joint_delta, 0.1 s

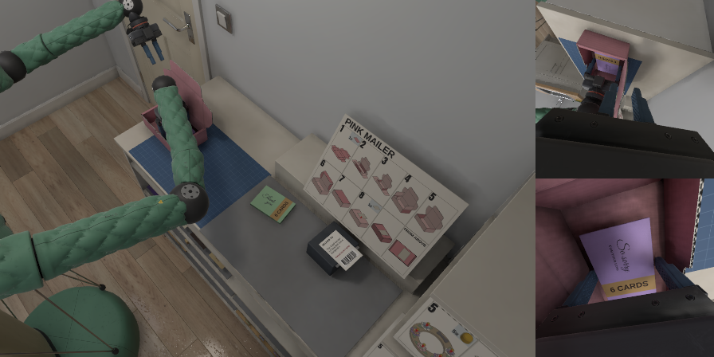R joints 74 14 -85 82 75 -89 -21, 822 114 29, 0 0 -100, -100 3 0, 101. L joints 64 43 -48 76 104 -92 -61, 910 306 196, -8 -66 -75, 100 -3 -8, 26. Torso joints 733. Base. Camera 364 -914 1253, 38 41 -83, 74 -68 0

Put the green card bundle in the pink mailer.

R511501510508509484504508 B500500500
